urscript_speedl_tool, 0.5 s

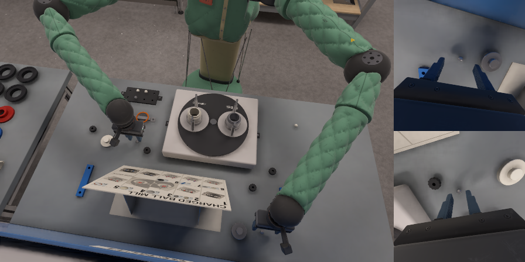R -256 858 397, 0 100 0, -99 0 15, 30. L 245 857 48, -2 98 -17, -99 0 15, 68. Base. Camera 903, 0 89 45, 100 0 0

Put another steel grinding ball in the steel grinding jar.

speedl(in_tool([0.000, -0.001, 0.060, 0.00, 0.00, 0.00]), a=5) # right
rq_move(184) # right
speedl(in_tool([0.000, 0.000, -0.001, 0.00, 0.00, 0.00]), a=5) # left
rq_move(97) # left
set_base([0.000, 0.000, 0.000])
